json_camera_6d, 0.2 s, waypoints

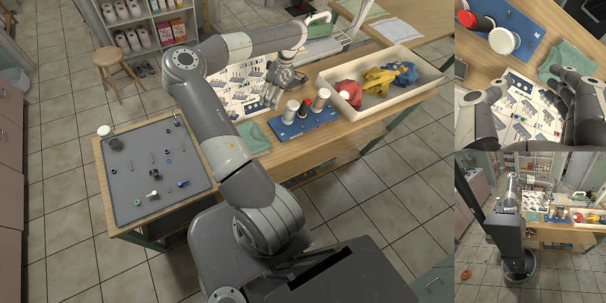R 208 -236 925, 1 50 87, -59 70 -40, 69, tips 0 -47 176, 30 45 178, 0 45 178, -30 45 178. Base. Head -26 60. Camera 895, 0 -50 -87
{"arm": {"position": [0.208, -0.236, 0.925], "rotation": [0.806, 0.511, -0.299, -0.593, 0.701, -0.397], "gripper": 0.069, "thumb": [0.000, -0.047, 0.176], "index": [0.030, 0.045, 0.178], "middle": [0.000, 0.045, 0.178], "ring": [-0.030, 0.045, 0.178]}, "base": [0.000, 0.000, 0.000], "head": [-0.454, 1.046]}

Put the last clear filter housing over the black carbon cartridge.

{"arm": {"position": [0.145, -0.229, 0.919], "rotation": [0.928, 0.318, -0.192, -0.372, 0.803, -0.465], "gripper": 0.070, "thumb": [0.000, -0.048, 0.176], "index": [0.030, 0.045, 0.178], "middle": [0.000, 0.045, 0.178], "ring": [-0.030, 0.045, 0.178]}, "base": [0.000, 0.000, 0.000], "head": [-0.453, 1.046]}
